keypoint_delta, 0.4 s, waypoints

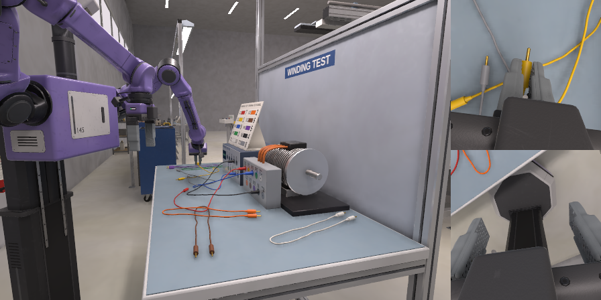R -252 92 763, 0 100 0, -14 0 -99, 94. L -154 264 1379, -7 82 57, 99 0 12, 11. Base. Camera 351, 0 14 99, 100 1 0

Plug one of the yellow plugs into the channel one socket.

R500500500 L499493510537499489561499506
